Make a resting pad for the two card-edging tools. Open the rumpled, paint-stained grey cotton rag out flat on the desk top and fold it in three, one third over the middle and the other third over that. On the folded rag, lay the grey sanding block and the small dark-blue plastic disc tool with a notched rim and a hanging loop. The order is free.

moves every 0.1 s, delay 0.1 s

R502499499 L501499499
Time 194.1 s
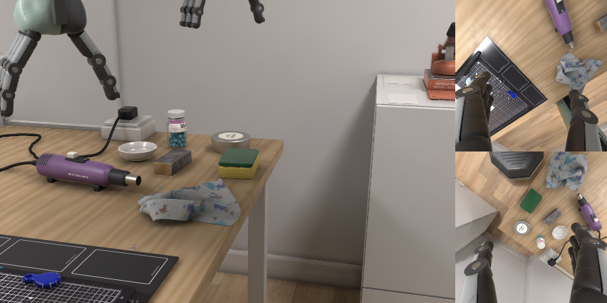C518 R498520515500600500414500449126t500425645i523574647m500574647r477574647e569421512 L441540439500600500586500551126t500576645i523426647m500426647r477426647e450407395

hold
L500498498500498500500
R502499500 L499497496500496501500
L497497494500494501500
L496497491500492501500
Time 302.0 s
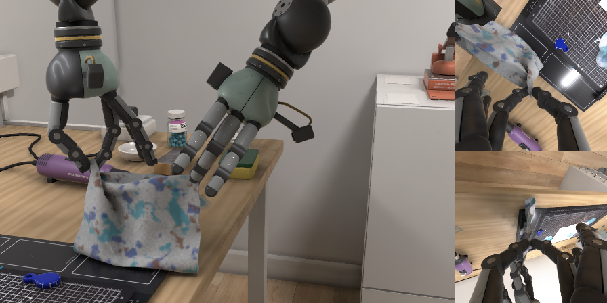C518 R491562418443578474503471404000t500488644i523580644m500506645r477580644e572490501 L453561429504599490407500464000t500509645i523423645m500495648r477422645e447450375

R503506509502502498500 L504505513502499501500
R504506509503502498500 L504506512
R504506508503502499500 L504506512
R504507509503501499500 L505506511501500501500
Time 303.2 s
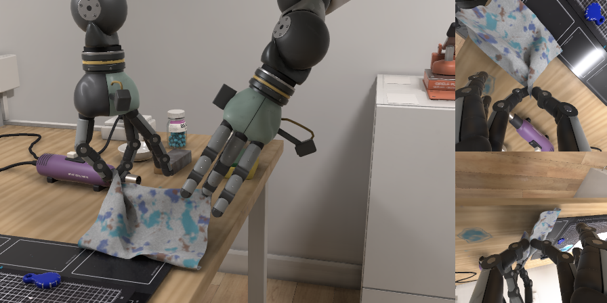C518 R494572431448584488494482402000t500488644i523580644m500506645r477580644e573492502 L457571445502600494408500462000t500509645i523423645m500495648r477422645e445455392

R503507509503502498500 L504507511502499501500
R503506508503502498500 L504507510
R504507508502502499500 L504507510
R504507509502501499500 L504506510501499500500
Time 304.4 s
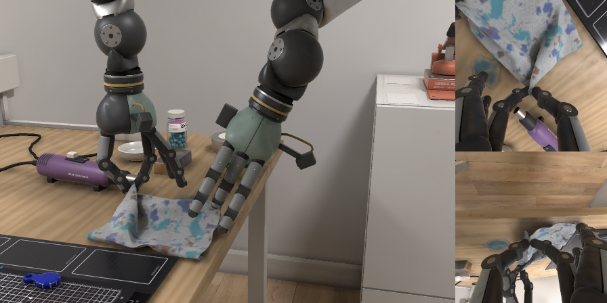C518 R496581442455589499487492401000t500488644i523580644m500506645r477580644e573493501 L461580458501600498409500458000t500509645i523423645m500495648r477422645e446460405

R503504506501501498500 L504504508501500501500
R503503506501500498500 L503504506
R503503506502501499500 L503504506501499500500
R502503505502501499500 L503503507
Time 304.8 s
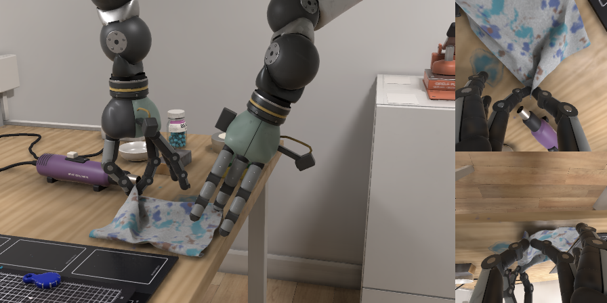C518 R497583445457590501486494401000t500488644i523580644m500506645r477580644e573493501 L461583461500600499409500458000t500509645i523423645m500495648r477422645e447462408

R503504504 L503503506
R502503504501500499500 L503503505
R502502504501501499500 L503502504501499501500
L502501502
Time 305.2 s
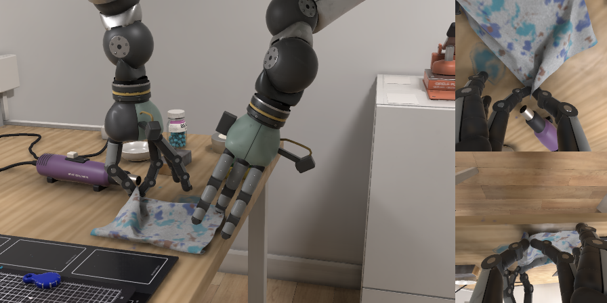C518 R497585447459591503485496401000t500488644i523580644m500506645r477580644e573493501 L462585464500600500410500457000t500509645i523423645m500495648r477422645e447463410

L501500500500500500500
L501499500
hold
L501498500
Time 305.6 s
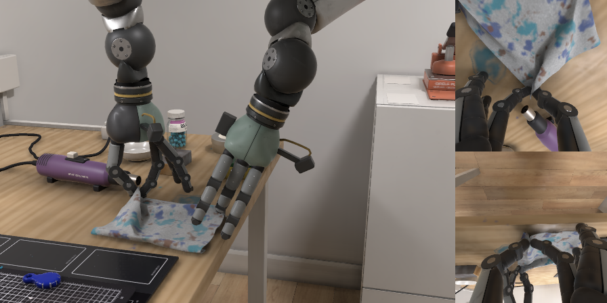C518 R498585447459591503484496401000t500488644i523580644m500506645r477580644e573493501 L462585465500600500410500457000t500509645i523423645m500495648r477422645e447464411

R502496500 L501495499
R502492500500499500500 L501493498
R502490499 L501491498500501501500
R502490499499500501500 L501491497
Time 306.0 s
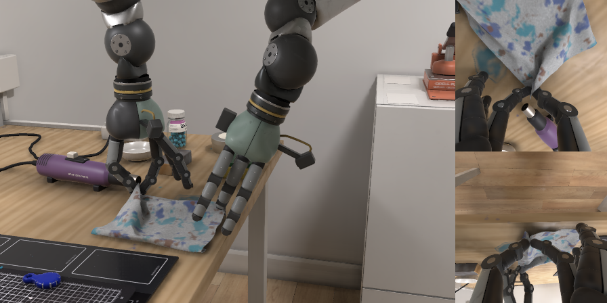C518 R498582447459591503485496401000t500488644i523580644m500506645r477580644e573492502 L462583464500600500410500457000t500509645i523423645m500495648r477422645e447462409

R501489499499500501500 L501490497500501500500e499493499
R501488499499499501500 L501489497
R501488499 L500489498
R501488499 L501489496500501500500
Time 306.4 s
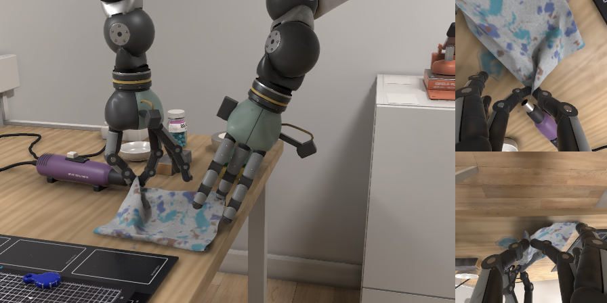C518 R498578447458591501486495401000t500488644i523580644m500506645r477580644e574491503 L462579463500600500409500458000t500509645i523423645m500495648r477422645e447460408

R501487498499499501500 L501488496
R501487498e498493505 L501488496500501500500
R501486498499499501500 L501488496
R501486497499499502500 L500487496499501500500
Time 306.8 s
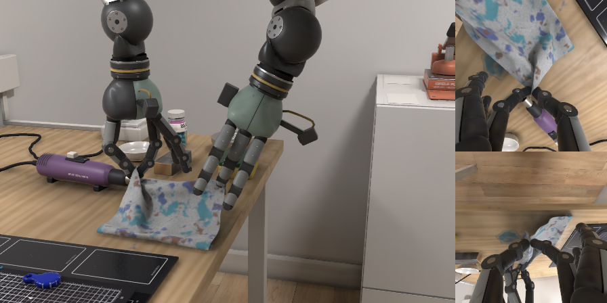C518 R498572446457590500487493401000t500488644i523580644m500506645r477580644e573488505 L462574461500600500409500460000t500509645i523423645m500495648r477422645e446457404

R502485497 L500486495
R502485497499499501500 L501486495499501500500
R501484496498499502500 L501485494499501500500
R501484497498499502500 L500485493499501500500
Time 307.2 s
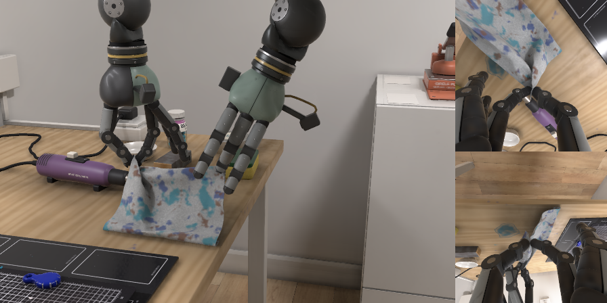C518 R498567445455589498488491401000t500488644i523580644m500506645r477580644e574487507 L462569460500600499408500461000t500509645i523423645m500495648r477422645e445455402

R501483497498499502500 L500484494499501500500
R501483496498499502500 L500484494499501500500
R501484494497499502500 L499484493499501500500
R500485494497499502500 L499484492499501499500e499490494
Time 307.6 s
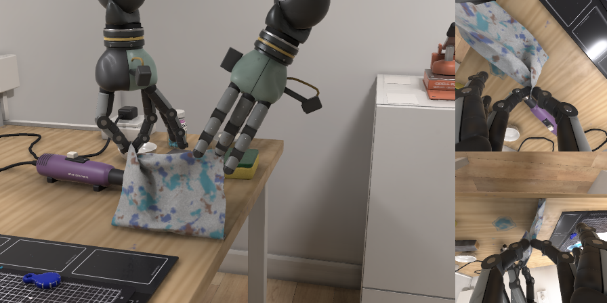C518 R498559443452588493490487401000t500488644i523580644m500506645r477580644e575485509 L461561457500600498407499463000t500509645i523423645m500495648r477422645e445452397

R500485494498498502500 L500484492498501499500e500491494
R501486494498498502500e499493503 L500485492498501500500e500495493
R500487493498499502500 L499487491499501500500e500496491
R500488492498499503500 L499489491499501500500
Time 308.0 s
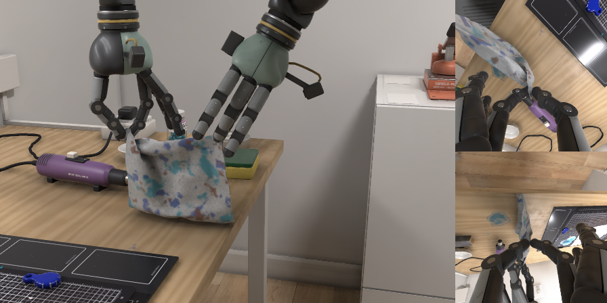C518 R497553440450586489493484402000t500488644i523580644m500506645r477580644e575483511 L460555453501600496407500464000t500509645i523423645m500495648r477422645e445449393

R500490491497498503500 L499490489498501500500
R500491491496498503500 L499491489498502499500
R499491490496499502500 L499492489
R498491488496498502500 L498492488498501499500
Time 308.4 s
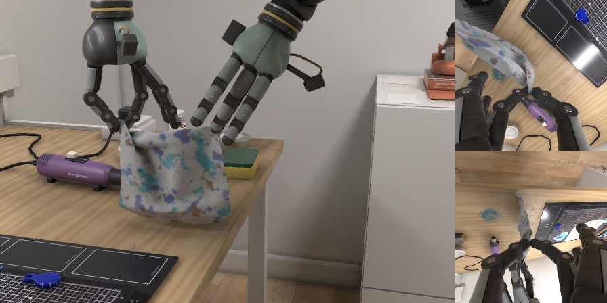C518 R496549436447583484496478402000t500488644i523580644m500506645r477580644e576483511 L459552448502600494406500466000t500509645i523423645m500495648r477422645e445448388

R498492486496498503500 L498492486
R499493486496498503500 L497493485498500500500
R499494485497498503500 L497494485497501500500
R498495485497498503500 L497495485497501499500
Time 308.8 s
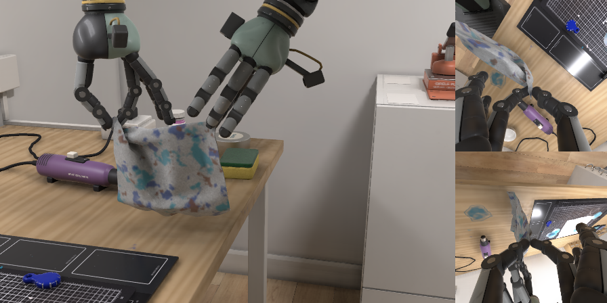C518 R495546430444580478500473404000t500488644i523580644m500506645r477580644e576484511 L458549442503600490406499467000t500509645i523423645m500495648r477422645e446447384

R498496486496499503500 L498495485498501499500
R498497486496499502500 L498496484498501499500
R498498487497498502500 L498497485
R498499487497498502500 L498498485498500500500
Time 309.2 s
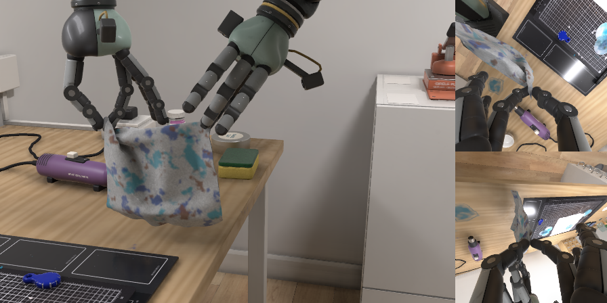C518 R494545424442577472503468405000t500488644i523580644m500506645r477580644e576486509 L456548435504599488405500468000t500509645i523423645m500495648r477422645e447448378

R498499488496498502500 L497499486498500500500
R498499488496498502500 L497499487498500499500
R498500488497498501500 L498499487
R498500487497498501500 L498499486499500500500
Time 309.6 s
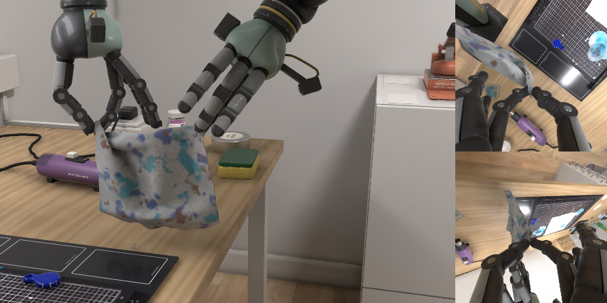C518 R492545419442574467506463407000t500488644i523580644m500506645r477580644e576488507 L455548430505599485405500468000t500509645i523423645m500495648r477422645e448448374

R498499489497498501500 L498500487499500500500
R499499489497498501500 L498500488498500500500
R499500490497498501500 L498500489
R499501490497499501500 L499500489499500500500
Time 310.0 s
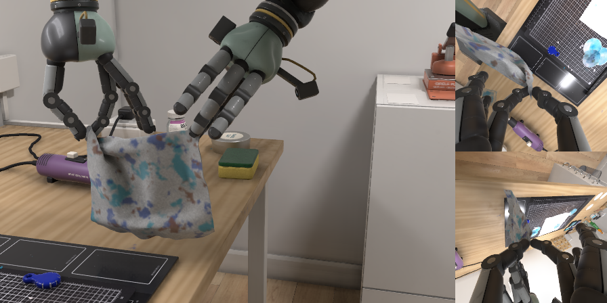C518 R491546414442572462509459409000t500488644i523580644m500506645r477580644e575490506 L453548424505598484405500468000t500509645i523423645m500495648r477422645e449449370

R499501490497499501500 L499500488499500499500
R499501490497498501500 L499500489
R499500491497498501500 L499500490499500500500
R500501491498499501500 L498500491
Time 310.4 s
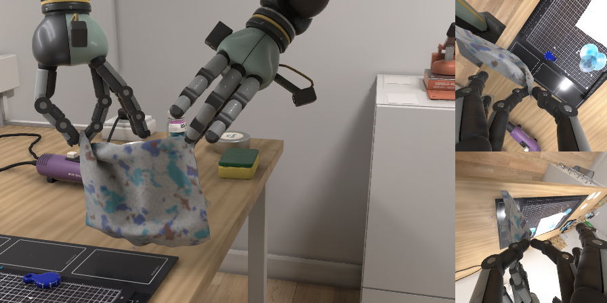C518 R490546410442570457512455411000t500488644i523580644m500506645r477580644e575492504 L452549420506598482405500468000t500509645i523423645m500495648r477422645e450450366

R500501492498499501500 L498500492499500500500
R499501492498499501500 L499500492
R499500493498499501500 L500501492499500500500
R499500494498499501500 L500501492
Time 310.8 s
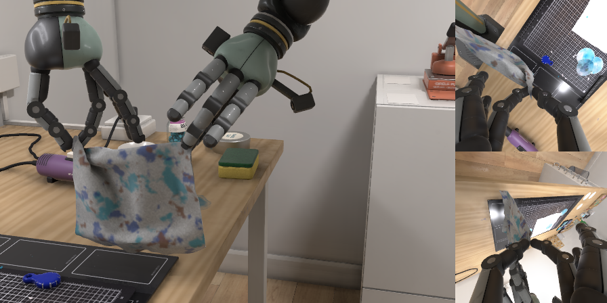C518 R489547406442568455513453413000t500488644i523580644m500506645r477580644e575494502 L451549416507598481405500468000t500509645i523423645m500495648r477422645e451450364

R500500497 L500500495
hold
hold
hold
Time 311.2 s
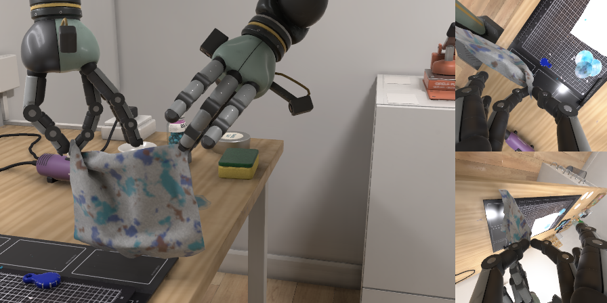C518 R489547405442567454514452413000t500488644i523580644m500506645r477580644e575494502 L451550415507598481405500468000t500509645i523423645m500495648r477422645e451450363

hold
hold
hold
hold
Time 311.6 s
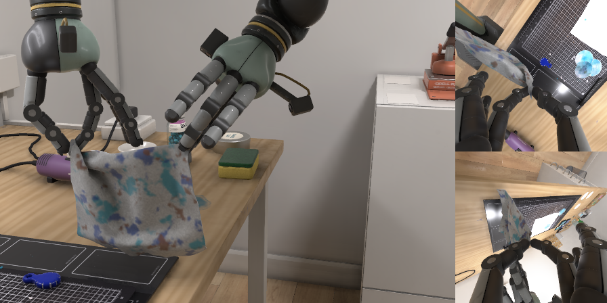C518 R489547405442567454514452413000t500488644i523580644m500506645r477580644e575494502 L451550415507598481405500468000t500509645i523423645m500495648r477422645e451450363

hold
hold
hold
hold
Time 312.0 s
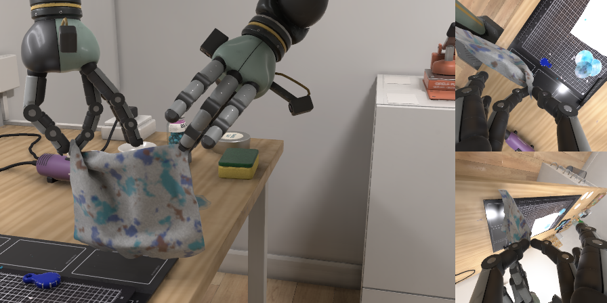C518 R489547405442567454514452413000t500488644i523580644m500506645r477580644e575494502 L451550415507598481405500468000t500509645i523423645m500495648r477422645e451450363

hold
hold
hold
hold
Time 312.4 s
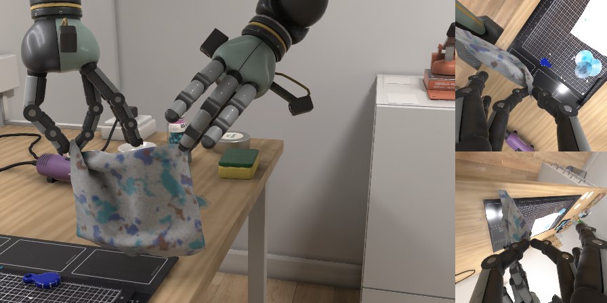C518 R489547405442567454514452413000t500488644i523580644m500506645r477580644e575494502 L451550415507598481405500468000t500509645i523423645m500495648r477422645e451450363

hold
hold
hold
hold
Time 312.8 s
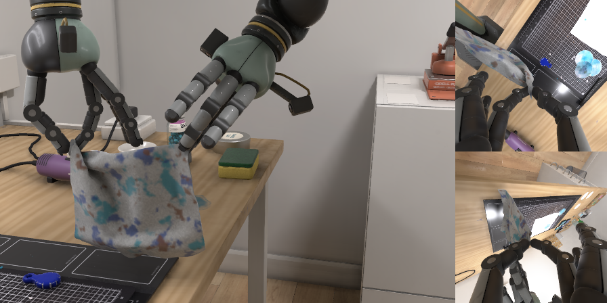C518 R489547405442567454514452413000t500488644i523580644m500506645r477580644e575494502 L451550415507598481405500468000t500509645i523423645m500495648r477422645e451450363

hold
hold
R502503500 L501501500
R501506500501500500500 L501504500
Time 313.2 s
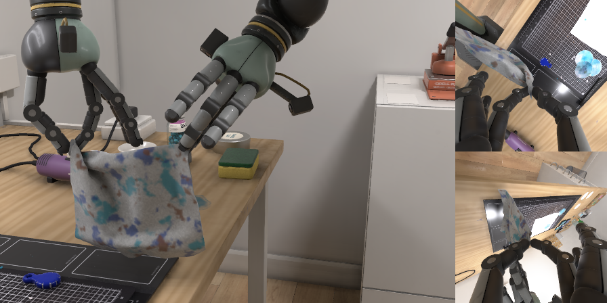C518 R489548405442567454514452413000t500488644i523580644m500506645r477580644e575494502 L451550415507598481405500468000t500509645i523423645m500495648r477422645e451450363

R501508501 L501506501
R501508501501501500500 L501507502501501500500
R501509502e499500499 L501507502
R501507502501501500500 L501506503
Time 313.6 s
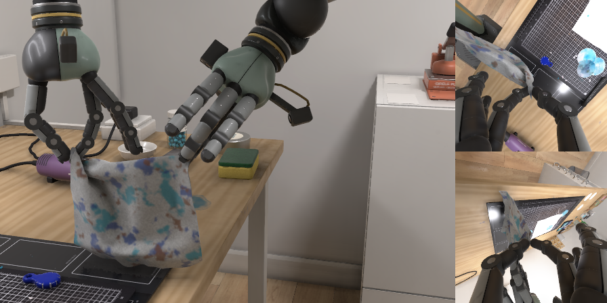C518 R488551406442568455513453413000t500488644i523580644m500506645r477580644e575495501 L450553416507598481405500469000t500509645i523423645m500495648r477422645e451451364

R501506504502501500500 L502505504501500501500
R502505505503501499500 L502503505502499501500
R503504506503501499500 L503503507
R503503507503501499500 L504502509501499501500
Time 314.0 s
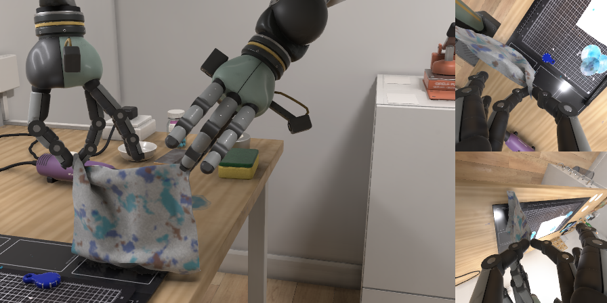C518 R489554408442570458511456411000t500488644i523580644m500506645r477580644e575495501 L451555418506598483405500468000t500509645i523423645m500495648r477422645e450451367

R504503509503502499500 L505502510502499501500
R504502510504502499500 L505502511
R505502509504502499500 L505502510
R504502508503502499500 L504502509502500501500
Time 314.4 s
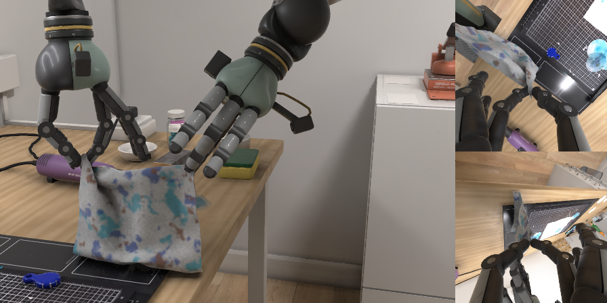C518 R490556412442573464508461408000t500488644i523580644m500506645r477580644e575494502 L452557423505599485405500467000t500509645i523423645m500495648r477422645e449451370

R504503509503502499500 L504502509502499501500
R504503509504502499500 L505502509
R504502508504502499500 L504502509501500500500
R504502508503501499500 L504502508502500501500e497497507
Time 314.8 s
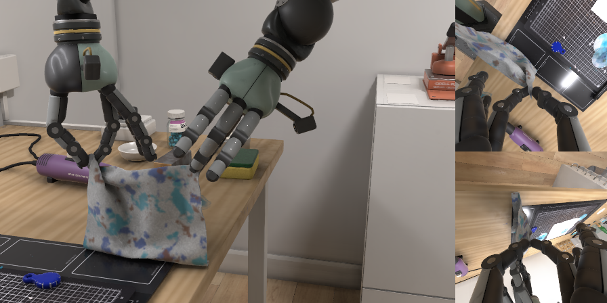C518 R491557417442576469505466406000t500488644i523580644m500506645r477580644e575493503 L453558427505599487406500467000t500509645i523423645m500495648r477422645e448451373

R504502507503501499500 L504502508502499501500
R503502507503502499500 L503501508
R503502506502502499500 L503501506501500500500
R503501506502501499500 L503501506
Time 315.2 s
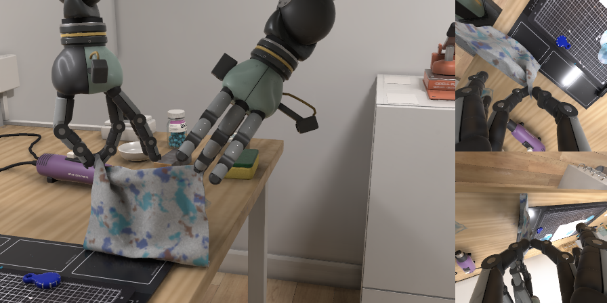C518 R492558420443577473503469405000t500488644i523580644m500506645r477580644e575493504 L454559430504599489406500466000t500509645i523423645m500495648r477422645e447450376

R503501505502501499500 L504501505501500501500
R502501504 L503500505
R502500502501501500500
hold
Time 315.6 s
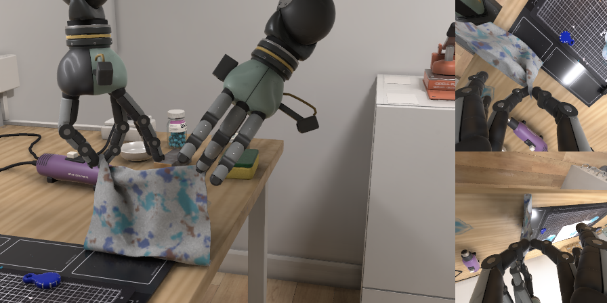C518 R492559422443579476501471404000t500488644i523580644m500506645r477580644e576493504 L455560433503599490406499466000t500509645i523423645m500495648r477422645e447451378

hold
hold
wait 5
R502496500 L502496501501502500500
R502493501 L502492501501504500500
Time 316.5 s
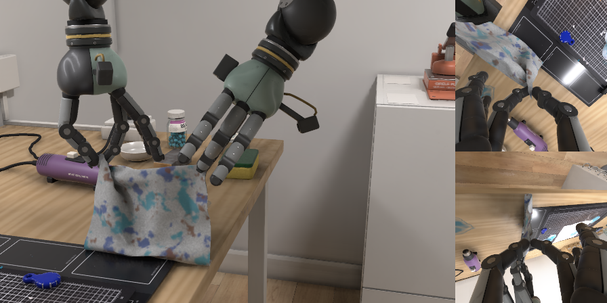C518 R493559422443579476501471404000t500488644i523580644m500506645r477580644e576493504 L455560433503599490406500467000t500509645i523423645m500495648r477422645e447450378

R502491502 L502490502500505499500
R502490502 L503489502500505499500
R501489503501500500500 L503489503501506500500
R501490503 L502488504501506500500
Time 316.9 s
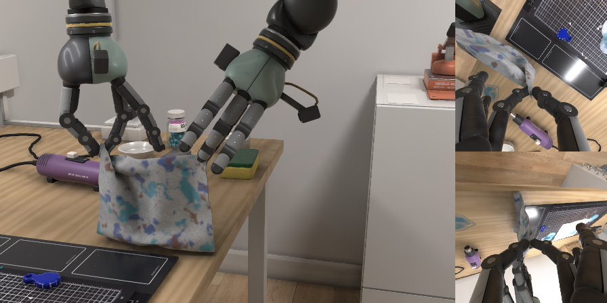C518 R493555423443579476501472404000t500488644i523580644m500506645r477580644e575491505 L456555434503600491403501475000t500509645i523423645m500495648r477422645e447450377

R502489502 L502488504501506499500
R502489503e496492502 L503489504501507499500
R502490504501500499500e496492502 L503491504501508500500
R503491504e498494502 L502492505501508500500
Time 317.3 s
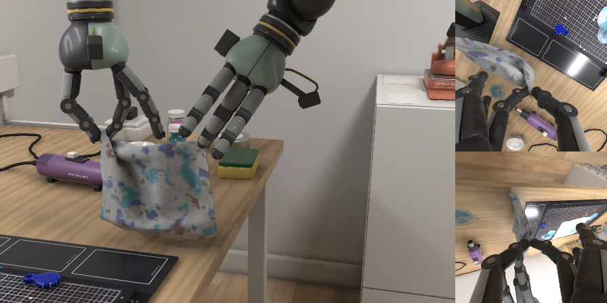C518 R493551425444579477501473404000t500488644i523580644m500506645r477580644e574489506 L456551436503600492401502485000t500509645i523423645m500495648r477422645e447449376

R503492504 L503493506500509499500
R503493505501500500500 L503495506501510499500
R503495506 L503496507501511500500
R503496507501501499500 L504496507501512501500
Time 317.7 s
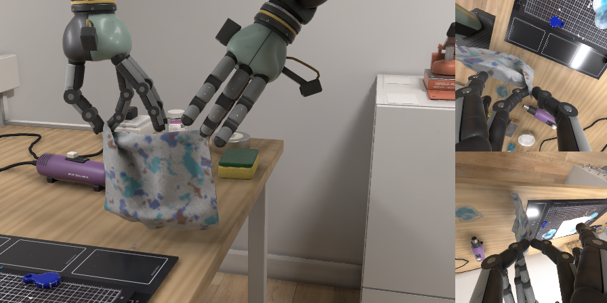C518 R494548427444580478501474404000t500488644i523580644m500506645r477580644e575487508 L457549439503600493400503500000t500509645i523423645m500495648r477422645e447448378

R503497507502501498500 L504496508501513500500
R503496508502501499500 L504497508502513500500
R503496509502501499500 L504497509502513500500
R504496510502502499500 L505497509501514500500
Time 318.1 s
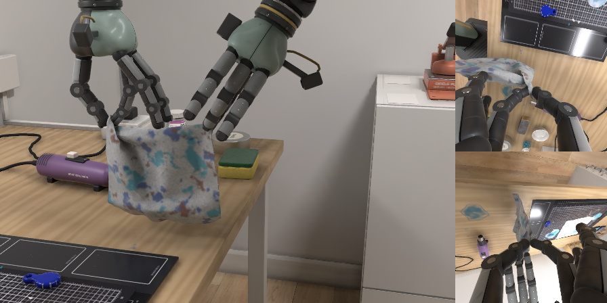C518 R495547431445582481498476403000t500488644i523580644m500506645r477580644e575485509 L458548443502600494402503519000t500509645i523423645m500495648r477422645e446447381

R505497510502501498500 L505497510501514500500
R505497511501501498500 L505497511502514500500
R504497511501501499500 L505497511502515500500e499495509
R505497512502501499500 L505497511501515500500
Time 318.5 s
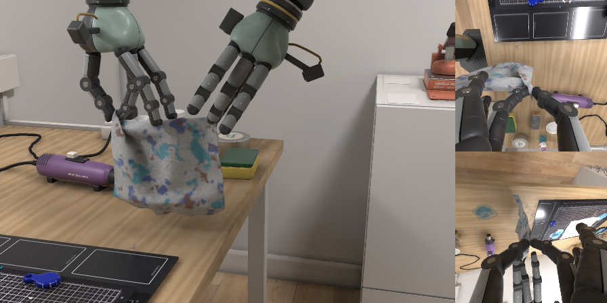C518 R496546435447583483496478403000t500488644i523580644m500506645r477580644e576484511 L459547447501600496409502541000t500509645i523423645m500495648r477422645e446446385

R505498512502502498500 L505497511501514500500
R505498512502502498500 L505498511502515500500
R505498512502501499500 L505498511502515500500
R505498513502501499500 L505498511502515500500
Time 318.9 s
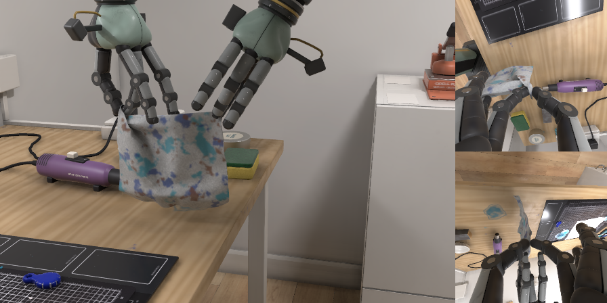C518 R498545441449585487494481402000t500488644i523580644m500506645r477580644e576482513 L461547453500600498420501560000t500509645i523423645m500495648r477422645e445445389

R505498513502501498500 L505498511502515500500
R505498513502501498500 L504498511501515500500
R506499512502501498500 L504499511501515500500
R506499512m500494497 L504499512501515500500
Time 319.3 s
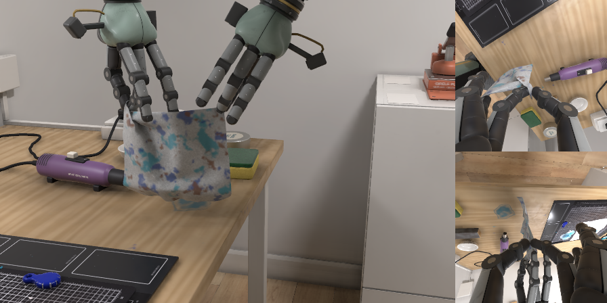C518 R499545447451586490492484402000t500490644i523580644m500505644r477580644e578480515 L462546458500600500435500576000t500509645i523423645m500495648r477422645e445445393

R506499513501501499500t500505498i500499500m500493497r500499500 L505499511501515500500
R505500514501502498500t500506498i500499501m500491496 L506499512500515501500e500495516
R500499496500500501500t500500502i500523485m500502503r500523485 L500499497500496500500e500500498
Rt500501502m500500503
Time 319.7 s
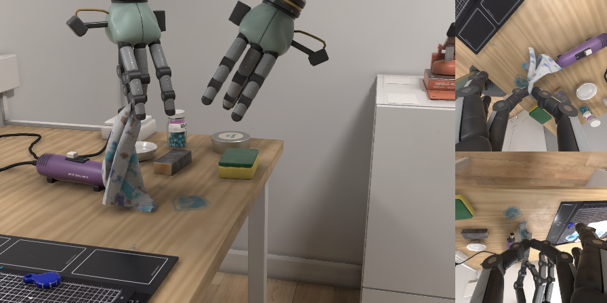C518 R500545451451587491490485402000t500490644i523585642m500505645r477585642e579480517 L463546461500600500445500584000t500509645i523423645m500495648r477422645e445444396

Rt500503501
Rt500501500m500499500
Rt500505498i500501499m500492496r500500499
Rt500509496i500494505m500486493r500495504
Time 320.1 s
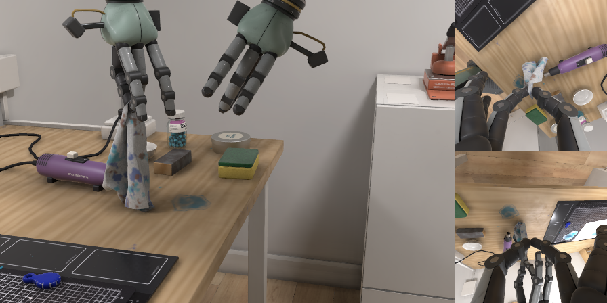C518 R500545449451587491491485402000t500491645i523602630m500505647r477601630e579480516 L463546459501600501441500581000t500509645i523423645m500495648r477422645e445445395

Rt500513494m500481490r500494505
Rt500513494i500494505m500480490r500494505
Rt500513494i500494505r500494505
Ri500493505r500493505
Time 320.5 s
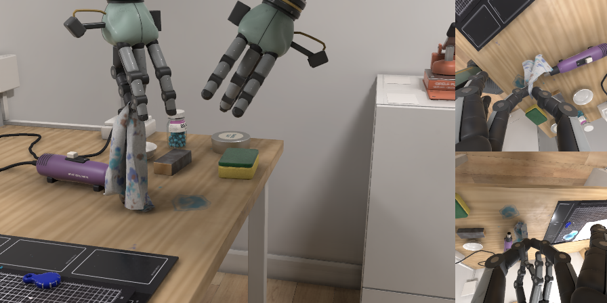C518 R500545449451587491491485402000t500492645i523595636m500504647r477594636e579480516 L463546460501600501441500581000t500509645i523423645m500495648r477422645e445445395

Ri500493505r500493504
Rr500493504
Ri500495503m500481489r500493504
Rr500493504
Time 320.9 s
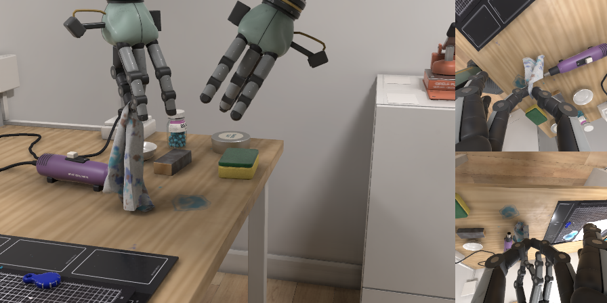C518 R500545449451587491491485402000t500492645i523588640m500504647r477587641e579480516 L463546460501600501441500581000t500509645i523423645m500495648r477422645e445445395

Rr500493504
Ri500497501
Ri500497501r500497501
Ri500497502
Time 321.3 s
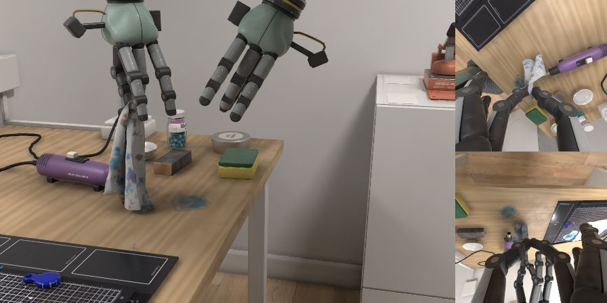C518 R500545449451587491491485402000t500492645i523583643m500504646r477579645e579480516 L463546460501600501441500581000t500509645i523423645m500495648r477422645e445445395

Ri500495502r500499500
Ri500496502r500499500
Ri500498501
Ri500498500
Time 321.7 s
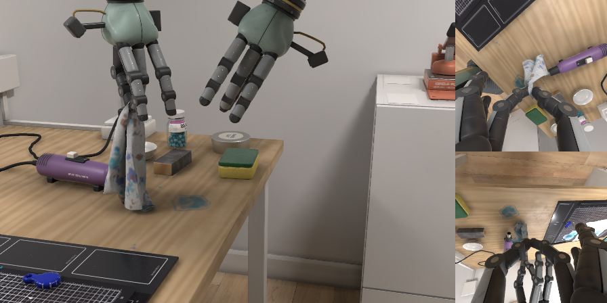C518 R500545449451587491491485402000t500492645i523579645m500504646r477577645e579480516 L463546460501600501441500581000t500509645i523423645m500495648r477422645e445445395

hold
Ri500499500
hold
hold
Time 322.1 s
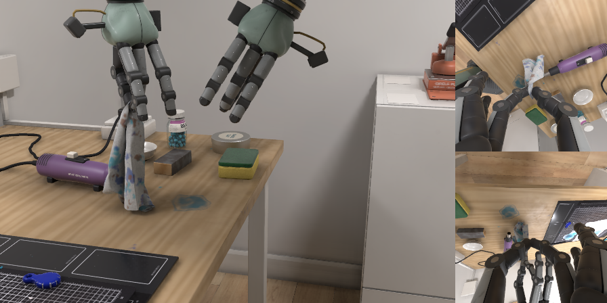C518 R500545449451587491491485402000t500492645i523578645m500504646r477577645e579480516 L463546460501600501441500581000t500509645i523423645m500495648r477422645e445445395

hold
hold
hold
hold
hold
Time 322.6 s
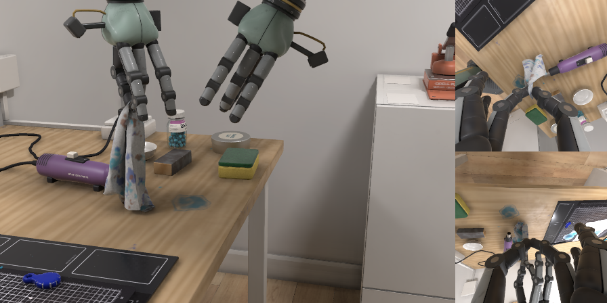C518 R500545449451587491491485402000t500492645i523578645m500504646r477577645e579480516 L463546460501600501441500581000t500509645i523423645m500495648r477422645e445445395

hold
hold
hold
hold
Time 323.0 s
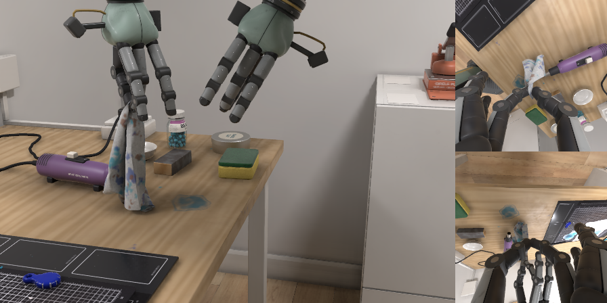C518 R500545449451587491491485402000t500492645i523578645m500504646r477577645e579480516 L463546460501600501441500581000t500509645i523423645m500495648r477422645e445445395

hold
hold
hold
hold
